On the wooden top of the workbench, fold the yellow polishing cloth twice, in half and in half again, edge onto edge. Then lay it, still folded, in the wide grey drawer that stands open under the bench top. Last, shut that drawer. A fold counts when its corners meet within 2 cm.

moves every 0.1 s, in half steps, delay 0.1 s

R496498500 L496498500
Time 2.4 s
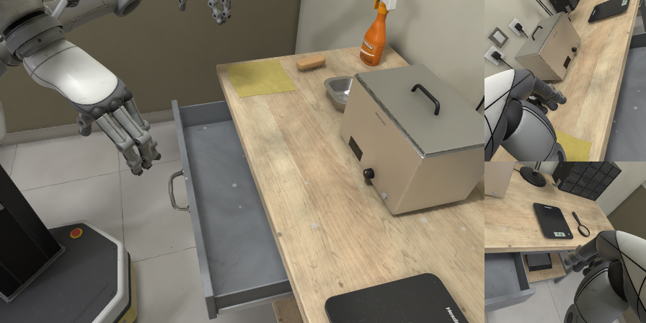C545 R455582345500600500585500448104t509490633i525612635m507613635r489613631e385543286 L476588465500600500415500552104t509510633i525388635m507387635r489387631e410598523

Li499500500m500502500
Li497500500m499521498r499511501
Li494500500m498547484r499545493
Li493500500m500557458r500563468
Lm501539455r501551444
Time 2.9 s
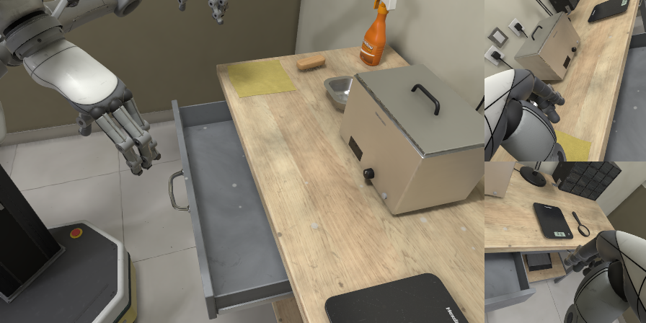C545 R455582345500600500585500448104t509490633i525612635m507613635r489613631e385543286 L476588465500600500415500553087t509510633i520388635m505426625r487421628e410598523

Lm502516469r502522451
Lr501504475
Lm500501493r500500492
Lm500500495r500500498
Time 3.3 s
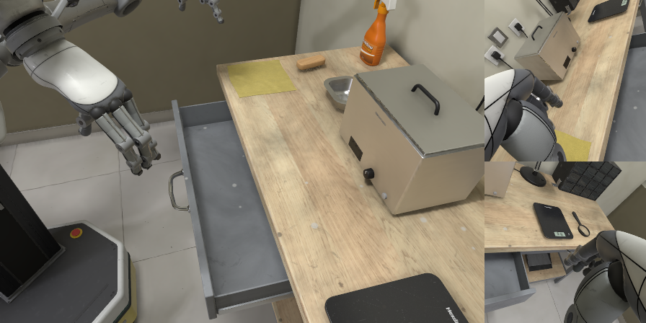C545 R455582345500600500585500448104t509490633i525612635m507613635r489613631e385543286 L476588465500600500415500553073t509510633i517389635m507453585r489457573e410598523

Ri499500500m500498500
Ri497500500m499479498r500489501
Ri494500500m498453484r499455493
Ri493500499m500443458r499437468
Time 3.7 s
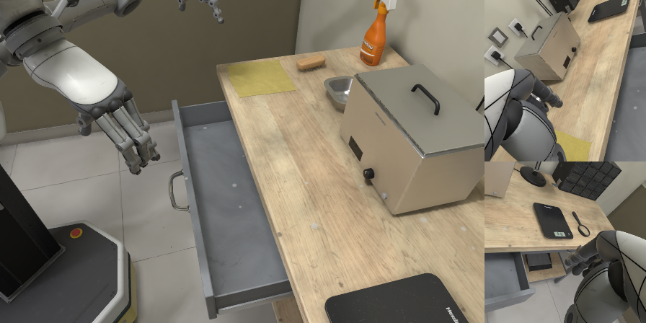C545 R455582345500600500585500448099t509490633i523612635m506597634r489604632e385543287 L476588465500600500415500553073t509510633i517389635m507453580r489457572e410598523

Rm501461455r500449443
Rm502484469r500478451
Rr501496479
Rm500499493r501500493
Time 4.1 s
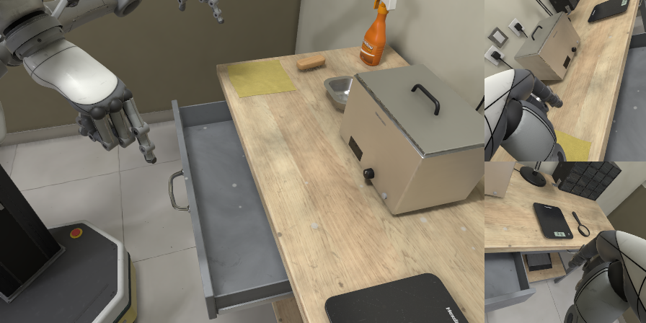C545 R455582345500600500585500448074t509490633i517612634m506547586r488543575e385543287 L476588465500600500415500553073t509510633i517389635m507453580r489457572e410598523

Rm500500495
hold
hold
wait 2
R507512507499492492500t501505501i500492502 L506508503500502500500t501495501i500503501
